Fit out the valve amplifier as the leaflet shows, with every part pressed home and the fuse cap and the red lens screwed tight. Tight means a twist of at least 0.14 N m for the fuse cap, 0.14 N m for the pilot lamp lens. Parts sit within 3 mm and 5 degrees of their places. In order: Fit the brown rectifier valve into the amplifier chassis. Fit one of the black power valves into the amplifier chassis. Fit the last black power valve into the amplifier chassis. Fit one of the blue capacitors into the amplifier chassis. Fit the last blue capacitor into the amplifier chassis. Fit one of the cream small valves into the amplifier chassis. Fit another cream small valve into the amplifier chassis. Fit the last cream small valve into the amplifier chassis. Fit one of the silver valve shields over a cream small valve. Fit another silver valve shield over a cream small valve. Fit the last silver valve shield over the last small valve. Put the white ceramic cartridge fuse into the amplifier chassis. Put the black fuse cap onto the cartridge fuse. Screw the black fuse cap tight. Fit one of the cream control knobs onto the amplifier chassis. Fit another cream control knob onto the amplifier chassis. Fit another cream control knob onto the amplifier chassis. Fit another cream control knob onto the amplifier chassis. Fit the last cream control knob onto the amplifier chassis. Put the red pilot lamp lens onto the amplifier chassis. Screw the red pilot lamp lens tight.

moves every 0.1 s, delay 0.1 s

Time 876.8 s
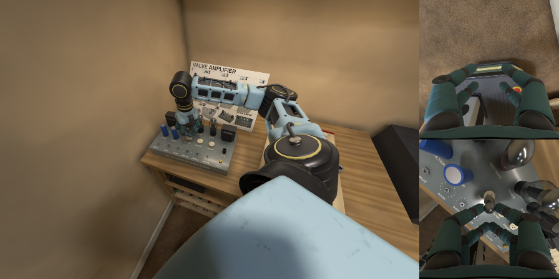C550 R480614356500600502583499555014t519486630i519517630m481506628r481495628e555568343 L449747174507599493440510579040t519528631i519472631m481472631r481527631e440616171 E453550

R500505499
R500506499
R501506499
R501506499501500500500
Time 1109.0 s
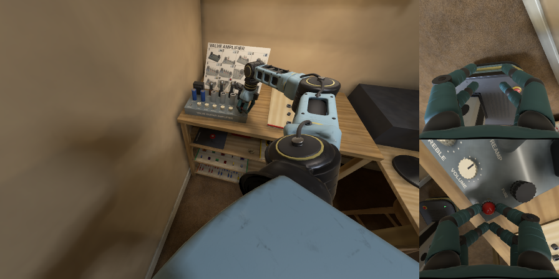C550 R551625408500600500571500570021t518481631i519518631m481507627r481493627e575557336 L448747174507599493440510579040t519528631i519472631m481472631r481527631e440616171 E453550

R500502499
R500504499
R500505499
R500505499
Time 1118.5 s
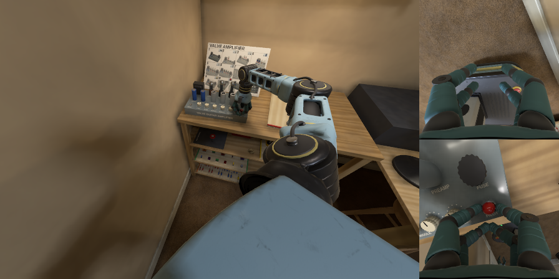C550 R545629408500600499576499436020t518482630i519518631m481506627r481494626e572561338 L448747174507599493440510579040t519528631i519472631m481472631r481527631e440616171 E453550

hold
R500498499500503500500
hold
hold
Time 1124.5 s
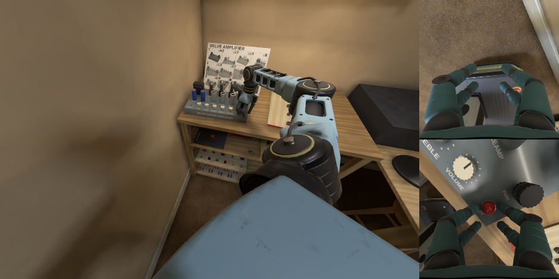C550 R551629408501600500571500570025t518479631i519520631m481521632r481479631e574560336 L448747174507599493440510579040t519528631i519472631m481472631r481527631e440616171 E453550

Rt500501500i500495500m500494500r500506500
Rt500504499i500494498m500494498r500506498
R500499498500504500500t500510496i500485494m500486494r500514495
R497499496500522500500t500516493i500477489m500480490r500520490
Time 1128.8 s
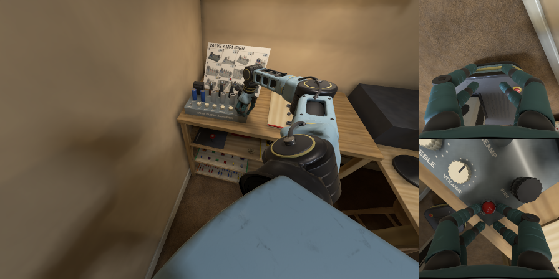C550 R550629407500600500588500547021t519481631i519518631m481510628r481489628e575560336 L448746174507599493440510579040t519528631i519472631m481472631r481527631e440616170 E453550

R489498497500568500500m500488494
R489498499500568500500t500516494r500511495
R490498502500568500500e493500504
R491498503501565500500i500475489
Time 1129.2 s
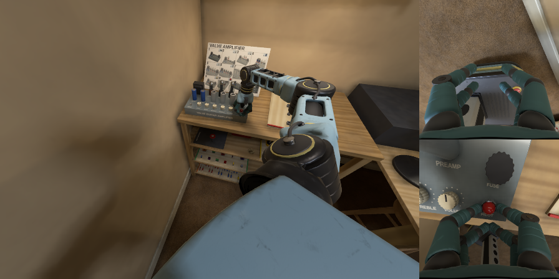C550 R546629407500600499596499473020t518482630i519518631m481506627r481494627e573560337 L448746174507599493440510579040t519528631i519472631m481472631r481527631e440616170 E453550

R494498502501547500500
hold
hold
hold
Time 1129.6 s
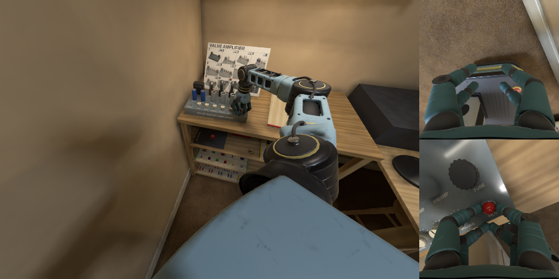C550 R544629408500600499572500430020t518482631i519518631m481506627r481494627e572560338 L448746173507599493440510579040t519528631i519472631m481472631r481527631e440616170 E453550

R500498498500501500500
hold
hold
hold
Rt500508497i500487495m500495497r500506497
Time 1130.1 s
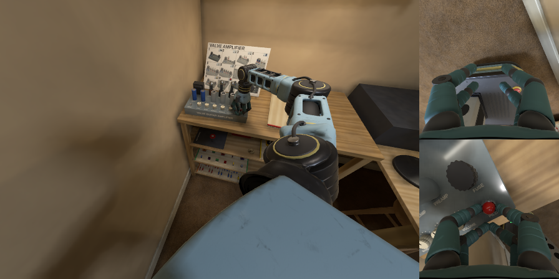C550 R544629408500600499571499429020t518482631i519518631m481506627r481494627e572560337 L448746173507599493440510579040t519528631i519472631m481472631r481527631e440616170 E453550

R501498498500496500500t499500500i500501500m500499500r500499500
R504498497500478500500t500498500i500502500m500502500r500498500
R506498495500457500500t500496500i500504500m500504500r500496500
R509499495500441500500t500496500i500504500m500505500r500496500
R510499495500434500500t500497500
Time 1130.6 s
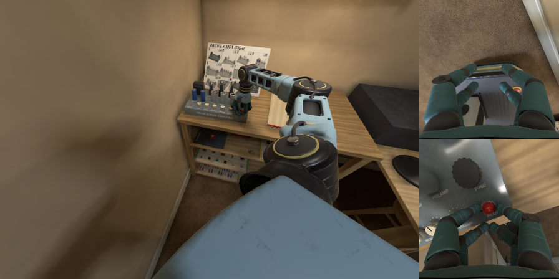C550 R546629407500600499588499452026t518478631i519520631m481508627r481492627e573560337 L448747173507599493440510579040t519528631i519472631m481472631r481527631e440616170 E453550

R511499498500432500500t501500500m500508502r500492502
R511499500501432500500t500501500m500509503r500490503
R510499502501432500500t500501500m500510503r500490503
R509499503500435500500m500508502r500492502
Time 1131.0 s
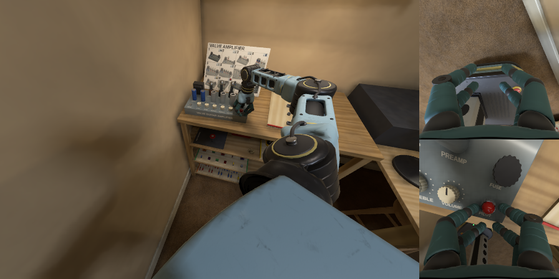C550 R549629407500600500596500527030t519477631i519523631m481516629r481484629e575559336 L448747174507599493440510579040t519528631i519472631m481472631r481527631e440616170 E453550

R506499503500453500500
R503499501500474500500m500503501r500497501
Rt500499500
hold
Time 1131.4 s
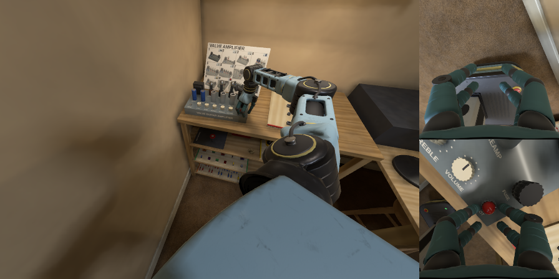C550 R551629408500600500571500570030t518477631i519523631m481523630r481478631e574560336 L448747174507599493440510579040t519528631i519472631m481472631r481527631e440616170 E453550

Rr500499500
hold
Rt500504500i500495500m500496500r500505500
Rr500505500
Rt500504500i500495500m500495500
R500498499500501500500t500504500i500495500m500496500r500505500
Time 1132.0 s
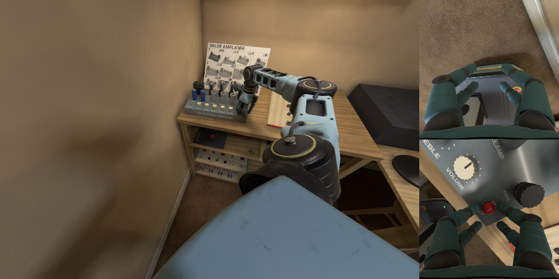C550 R551629408500600500571500571024t518479631i519520631m481520631r481480631e575559336 L448747174507599493440510579040t519528631i519472631m481472631r481527631e440616170 E453550

Rt500499500i500500499m500496500r500505500
Rt500502499i500496498m500497499r500503499
R498499498500512500500t500508497i500486495m500489496r500511496
R496499495500533500500t500515494i500478491m500481491r500518491
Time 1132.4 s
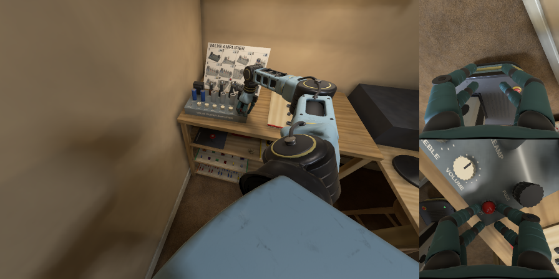C550 R551629408500600500571500570023t518480631i519519631m481516630r481485631e574560336 L448747174507599493440510579040t519528631i519472631m481472631r481527631e440616170 E453550

R493499494500552500500t500516494i500476490m500480491r500520491
R490498494501563500500t500516494i500476490r500514493
R489498496501567500500
R489498498500568500500
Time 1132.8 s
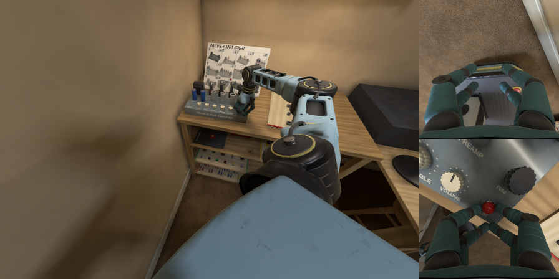C550 R549629407501600500598499521020t518481630i519517631m481506626r481495627e575560336 L448746174507599493440510579040t519528631i519472631m481472631r481527631e440616170 E453550

R489498501500568500500
R490498503500568500500
R492498503501557500500
R495499501501536500500
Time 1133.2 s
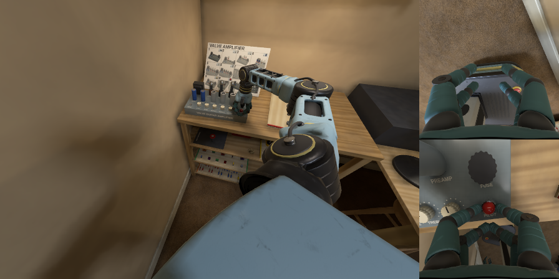C550 R545629407501600499585499447020t518481630i519517631m481506627r481495627e572561337 L448746174507599493440510579040t519528631i519472631m481472631r481527631e440616170 E453550

hold
hold
hold
hold
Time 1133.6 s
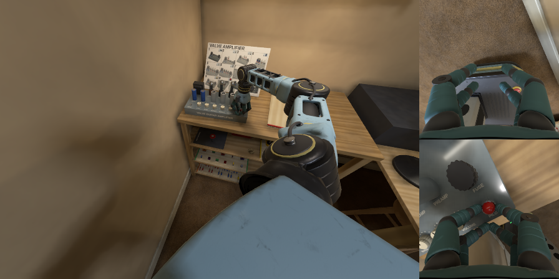C550 R544629408501600499571499429020t518481630i519517631m481506627r481495627e572562338 L448746173507599493440510579040t519528631i519472631m481472631r481527631e440616170 E453550

hold
hold
R501498498
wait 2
Rt501512496i500482492m500492496r500508496
R502498498500496500500t500504499i500494498m500497499r500503499
R504498496500478500500t500499500i500501500m500501500r500499500
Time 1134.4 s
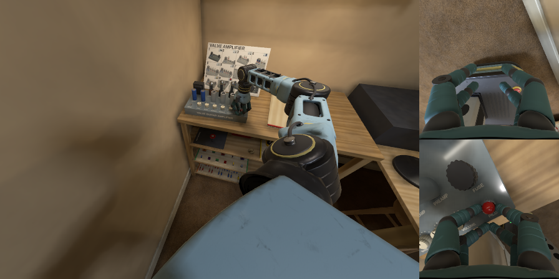C550 R545629408501600499572499430021t518481630i519517631m481506627r481494627e572561337 L448746173507599493440510579040t519528631i519472631m481472631r481527631e440616170 E453550

R507498495500457500500t500497500i500503500m500503500r500497500
R509499495500441500500t500497500i500505500m500504500r500496500
R510499495500435500500i500504500
R510499497500433500500
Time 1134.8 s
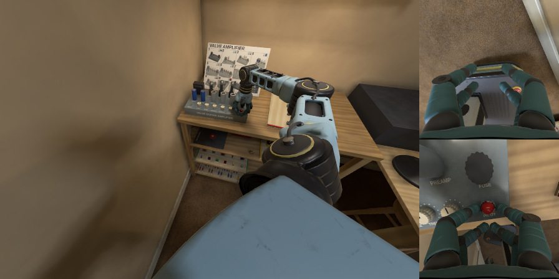C550 R547629407501600500598499479028t518477631i519521631m481510627r481491627e574560336 L448747174507599493440510579040t519528631i519472631m481472631r481527631e440616170 E453550

R510498500500432500500
R510499502500432500500i500501500m500505501r500495501
R510499503500435500500t500501500m500509503r500491503e500497502
R507499503500453500500i500501500m500510503r500489503
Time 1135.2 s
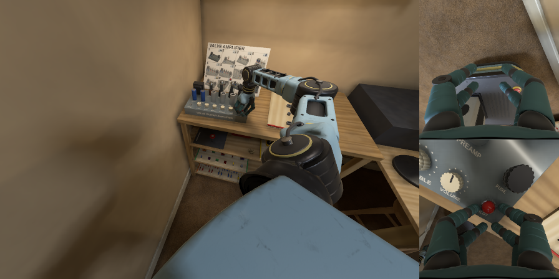C550 R550629407501600500585499553030t518477631i519523631m481514628r481487628e575560336 L448747174507599493440510579040t519528631i519472631m481472631r481527631e440616170 E453550

R504498501500474500500t500500501m500509503r500491503
Rr500494502
R500499499t500499500r500496501
Rm500502501
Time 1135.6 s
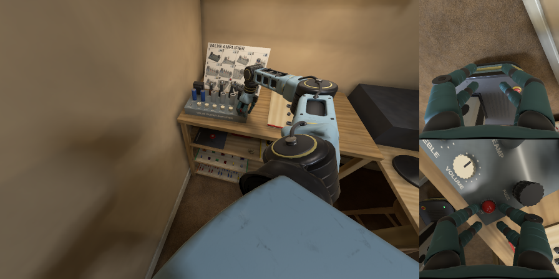C550 R551629408500600500571500571030t518477631i519523631m481522631r481478631e575559336 L448747174507599493440510579040t519528631i519472631m481472631r481527631e440616171 E453550

hold
Rm500501500
hold
Rt500504500i500495500m500495500r500505500
hold
Rt500504500i500495500m500495500
R500499498500501500500t500504500i500495500m500495500r500505500
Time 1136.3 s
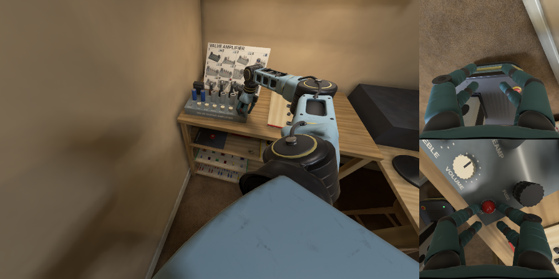C550 R551629408500600500571500571024t518479631i519520631m481520631r481480631e575559336 L448747174507599493440510579040t519528631i519472631m481472631r481527631e440616171 E453550

Rt500501500i500499500m500499500r500501500
Rt500506498i500491497m500491497r500508497
R499499498500504500500t500510496i500483493m500485494r500515494
R497499497500522500500t500514494i500478490m500480491r500519491
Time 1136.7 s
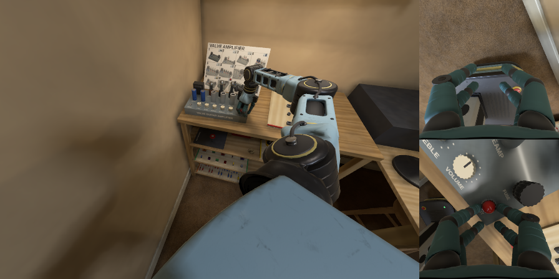C550 R551629408500600500571500570022t518481631i519519631m481514630r481485630e575559336 L448747174507599493440510579040t519528631i519472631m481472631r481527631e440616171 E453550

R494498495500543500500r500515493
R491498495500559500500t501515495i500477490m500489495r500511495
R490498496501566500500i500476490m500489495r500511495
R490498498501568500500t501516494i500476489m500488494
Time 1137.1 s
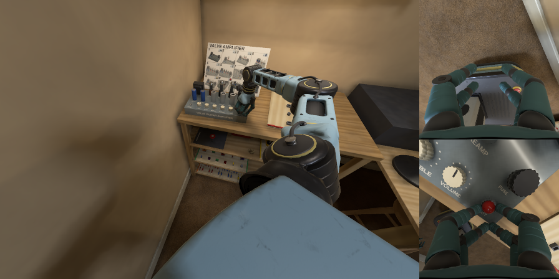C550 R549629407501600499595499530020t518481630i519517630m481505627r481494627e575559336 L448747174507599493440510579040t519528631i519472631m481472631r481527631e440616171 E453550

R489498500501568500500t500516494r500512494
R490498502501568500500
R491498504501565500500
R495498503501547500500
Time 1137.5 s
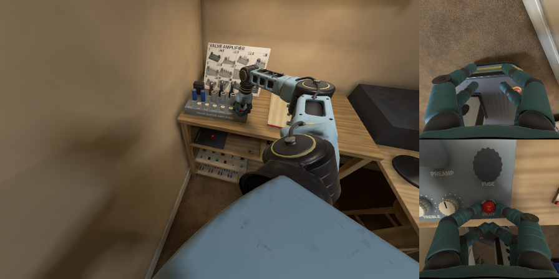C550 R546629407501600499589499455019t518481630i519517631m481505627r481494627e573561337 L449747174507599493440510579040t519528631i519472631m481472631r481527631e440616171 E453550

R498498502
hold
hold
hold
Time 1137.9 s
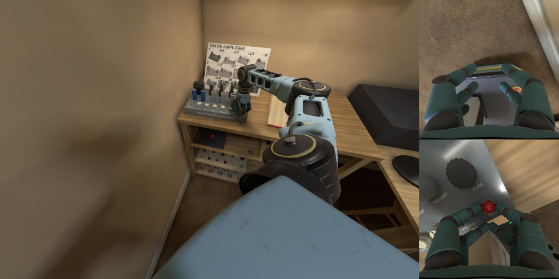C550 R545629408501600499571499430019t518481630i519517631m481505627r481494627e572561337 L449747174507599493440510579040t519528631i519472631m481472631r481527631e440616170 E453550

R502498499500500500500
R500499499
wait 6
Rm500489494r500511494
Rt500512496i500483493m500493496r500507496
R501498499t500503499i500495499m500499499r500501499
R503498499500495500500t500499500i500501500m500503500r500497500
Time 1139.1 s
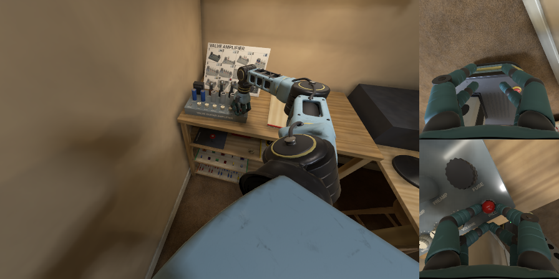C550 R544629408501600499571499430020t518481630i519517631m481506627r481494627e572561338 L448747174507599493440510579040t519528631i519472631m481472631r481527631e440616171 E453550

R505498497500476500500t500496500i500503500m500505500r500495500
R508498495500455500500t500496500i500504499m500506500r500494500
R510499495500440500500t500497500
R510499495500434500500m500504501r500496501
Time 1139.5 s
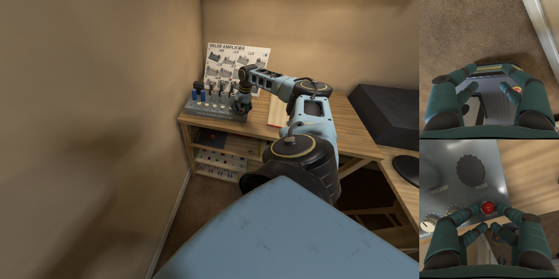C550 R546629407501600500593499462028t518477631i519521630m481511627r481488627e574560337 L448747174507599493440510579040t519528631i519472631m481472631r481527631e440616171 E453550

R511499498500432500500t500501500i500502500m500509502r500492502
R510498500500432500500t500501500m500510503r500491503
R510499502500432500500i500501501m500509503r500491503
R509499503500437500500i500501501m500506502
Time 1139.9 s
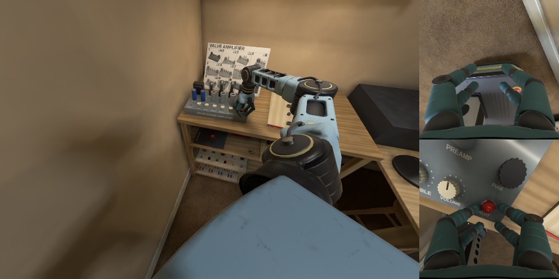C550 R550629407501600500592499538029t518477631i519523630m481520630r481480629e575560336 L448747174507599493440510579040t519528631i519472631m481472631r481527631e440616171 E453550

R506499502500455500500
R503499501t501499500
hold
hold
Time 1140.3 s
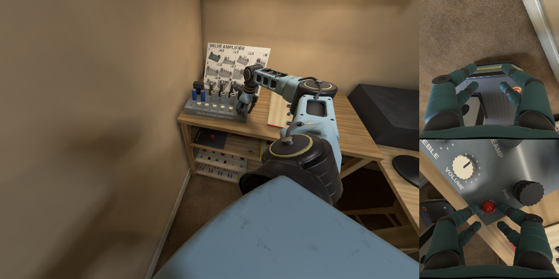C550 R551629408500600500571500571031t519476631i519523631m481523631r481477630e575560336 L448747174507599493440510579040t519528631i519472631m481472631r481527631e440616171 E453550

hold
Ri500498500
Rt500509501i500495500m500496501r500504501
Ri500495500
Rt500505500i500495500m500496500
Rt500499499i500499500m500494500r500505500
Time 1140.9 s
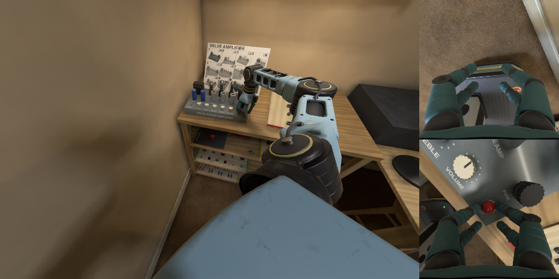C550 R551629408500600500571500571023t519481632i519520631m481520631r481480631e575560336 L448747174507599493440510579040t519528631i519472631m481472631r481527631e440616171 E453550

R501499499500501500500t500506498i500494498m500495498r500505498
R500499499500505500500t500513496i500486495m500487495r500513495
R497499497500523500500t500519494i500478491m500480491r500520491
R494499495500543500500t500519492i500475489m500480490r500520490
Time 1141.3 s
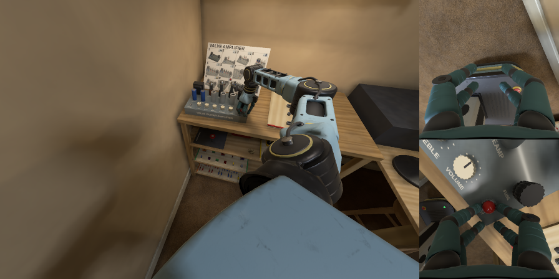C550 R551629408500600500573500568021t519482631i519519631m481512629r481488629e575560336 L448747174507599493440510579040t519528631i519472631m481472631r481527631e440616171 E453550

R492499495500559500500m500487493r500513493
R491499496501566500500m500490495r500510495
R490498498501568500500
R491498500501569500500
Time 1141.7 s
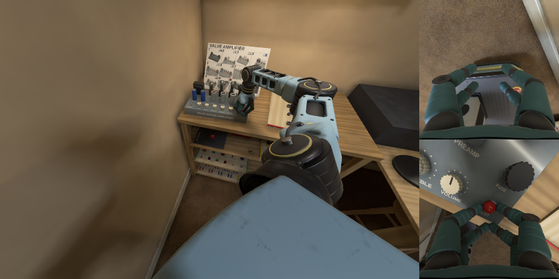C550 R548629407501600500599499512020t519483631i519519631m481506626r481494626e575560336 L449747174507599493440510579040t519528631i519472631m481472631r481527631e440616171 E453550

R491498502500569500500
R492498503500566500500
R495498502500548500500
hold
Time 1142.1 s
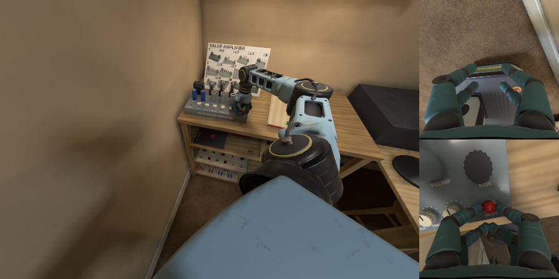C550 R545629407500600499581499441020t519483631i519518631m481506626r481494626e573562337 L449747173507599493440510579040t519528631i519472631m481472631r481527631e440616170 E453550

R501498499
Re500496501
hold
hold
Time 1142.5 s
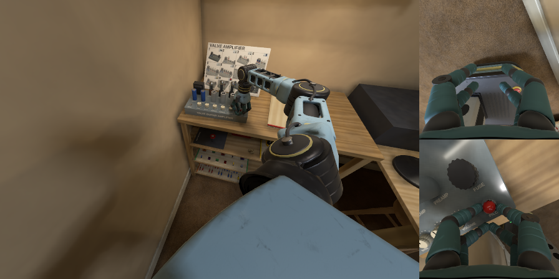C550 R544629408500600499571499430020t519482631i519518631m481506626r481494626e572561337 L449746173507599493440510579040t519528631i519472631m481472631r481527631e440616170 E453550

hold
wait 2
R500499498500500500500
hold
hold
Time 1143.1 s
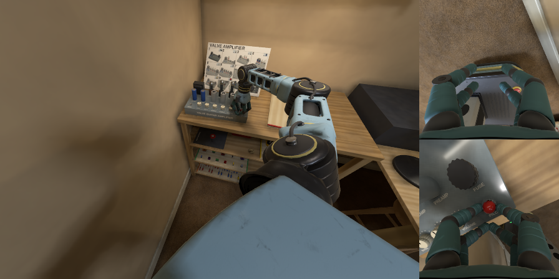C550 R544629408500600499571499430019t519482631i519518631m481506626r481494626e572561337 L449746173507599493440510579040t519528631i519472631m481472631r481527631e440616170 E453550

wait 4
Rm500491495r500509495
Rt500513496i500482493m500494497r500506497
R502498498t500504499i500495498m500499499r500501499
R503498498500496500500t500499500i500501500m500503500r500497500
R506498496501477500500t500497500i500504500m500505500r500495500
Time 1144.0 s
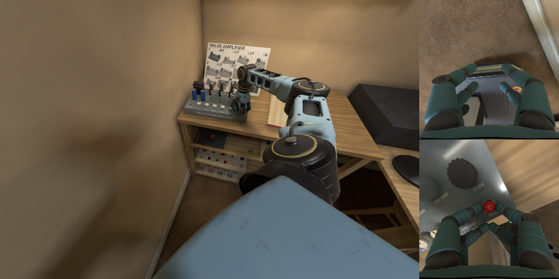C550 R544629408500600499572499431022t519481631i519519631m481507627r481493627e572561338 L448746173507599493440510579040t519528631i519472631m481472631r481527631e440616170 E453550

R508499495501456500500t500495500i500505500m500508501r500492501
R510499495500440500500t500495499i500506500m500512503r500488503
R511499496500434500500t500496499i500502500m500512503r500488503
R511499498500432500500t500499500m500510503r500491503
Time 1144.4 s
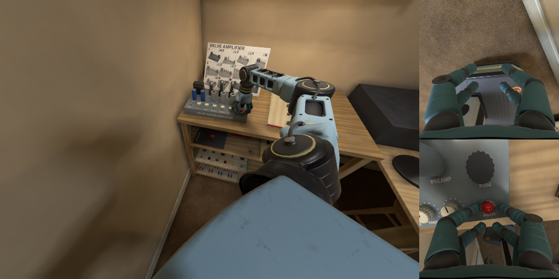C550 R547629407500600500598500481033t519475631i519524631m481517629r481483629e574560337 L448746174507599493440510579040t519528631i519472631m481472631r481527631e440616170 E453550

R510499500500432500500t500501500r500494502
R509498502500432500500
R509498503500437500500
R506499502500455500500m500501501
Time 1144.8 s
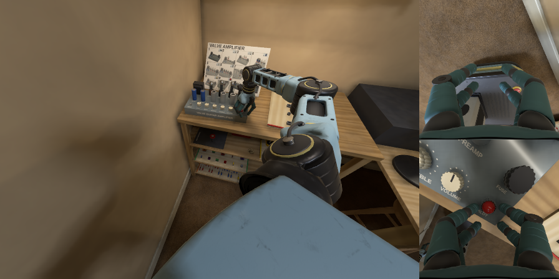C550 R550629407500600500584500554031t519476631i519524631m481523630r481477631e575560336 L448746174507599493440510579040t519528631i519472631m481472631r481527631e440616170 E453550

hold
hold
hold
hold
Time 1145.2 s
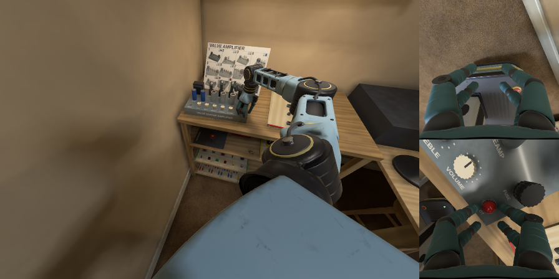C550 R551629408500600500571500571031t519476631i519524631m481524631r481477631e575560336 L448746174507599493440510579040t519528631i519472631m481472631r481527631e440616170 E453550

Rt500501500i500499500m500499500
Rt500505500i500495500m500495500r500504500
hold
Rt500505500i500495500m500495500
Rt500505500i500495500m500495500r500504500
R500499499501501500500t500499500i500499500m500495500r500504501
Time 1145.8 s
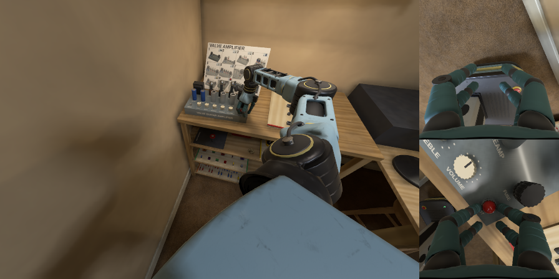C550 R551629408500600500571500571023t519480631i519520631m481519631r481480631e575560336 L448746174507599493440510579040t519528631i519472631m481472631r481527631e440616170 E453550

R500499499501505500500t500499500
R498499497500523500500t500504499i500494498m500497499r500502499
R494499495500543500500t500511496i500485495m500489495r500511495
R491499494500558500500t500517494i500477490m500481491r500519491
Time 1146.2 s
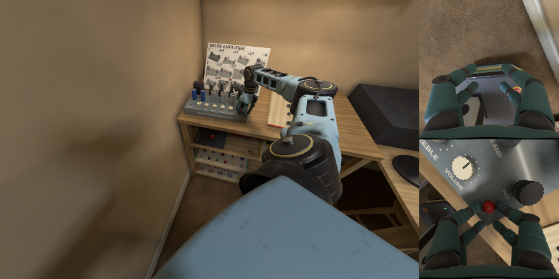C550 R551629408500600500580500561022t519480631i519519631m481514631r481484631e575560336 L448746174507599493440510579040t519528631i519472631m481472631r481527631e440616170 E453550

R490499496500565500500t500518493i500475489m500480490r500520491
R490498498500568500500
R490498500500568500500i500475489m500488494r500511495
R490498502500568500500
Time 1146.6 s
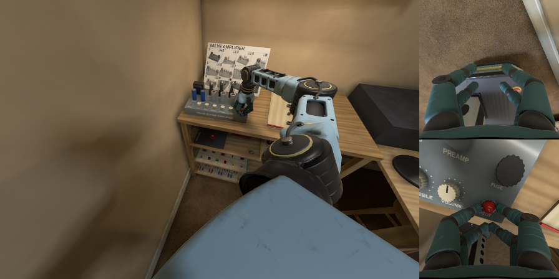C550 R547629407500600499600500492020t519482631i519518631m481505627r481494627e574560337 L448746174507599493440510579040t519528631i519472631m481472631r481527631e440616170 E453550

R492498503501565500500
R494498502501547500500e495500504
hold
R500498500500510500500
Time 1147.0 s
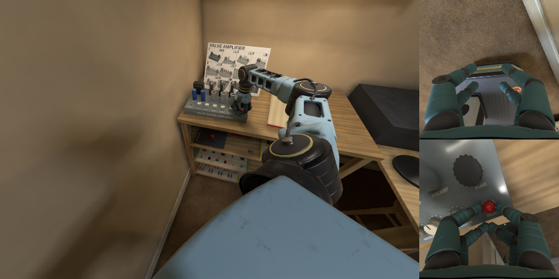C550 R545629407500600499574499433020t519482631i519517631m481505627r481493627e572561337 L449746173507599493440510579040t519528631i519472631m481472631r481527631e440616170 E453550

hold
hold
hold
Rt500509497i500487495m500494497r500506497
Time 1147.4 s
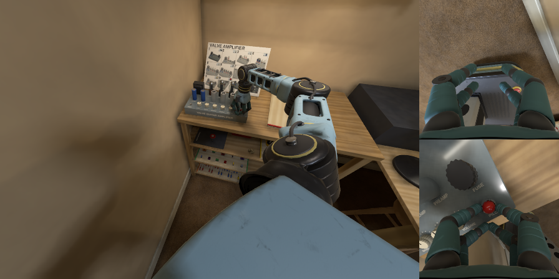C550 R544629408500600499570499429020t519482631i519517631m481505627r481493627e572561338 L449746173507599493440510579040t519528631i519472631m481472631r481527631e440616170 E453550

R502498498501495500500t500501500i500501500m500499500r500499500
R505498496501477500500t500498500i500502500m500502500r500498500
R508499495500457500500t500496500i500504500m500504500r500496500
R510499494500441499500t500495500i500505500m500511502r500491502
R510499495500434499500t500495500i500504500m500513503r500489503
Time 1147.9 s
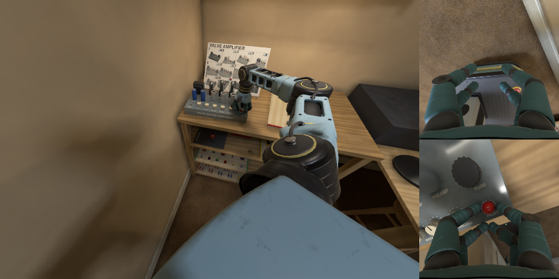C550 R546629407500600499588500452027t519478631i519520631m481507627r481490627e574560337 L448746174507599493440510579040t519528631i519472631m481472631r481527631e440616170 E453550

R510499498500432500500m500513503r500489503
R510499500500432500500t500501500m500509502r500492502
R510499502500432500500m500506501r500495501
R509499503500435500500
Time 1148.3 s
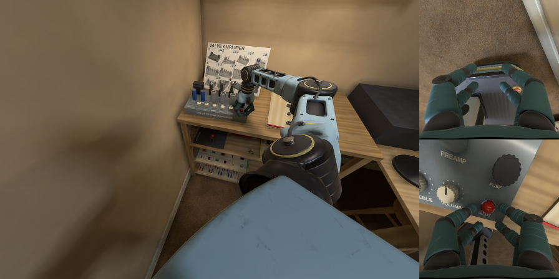C550 R549629407501600500596500527033t519475631i519524631m481521630r481479631e575559336 L448746174507599493440510579040t519528631i519472631m481472631r481527631e440616170 E453550

R507498502500453500500
R504498501500474500500r500499500
hold
R500499499
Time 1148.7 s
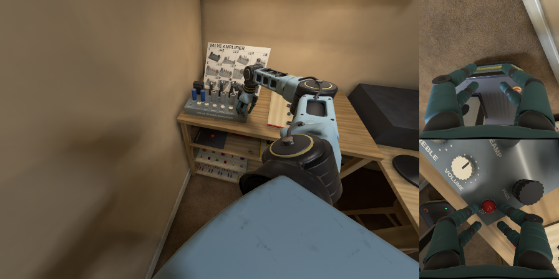C550 R551629408500600500571500570031t519476631i519524631m481523631r481477631e575560336 L448746174507599493440510579040t519528631i519472631m481472631r481527631e440616170 E453550

hold
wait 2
Rt500505500i500495500m500496500r500504500
hold
Rt500505500i500495500r500504500
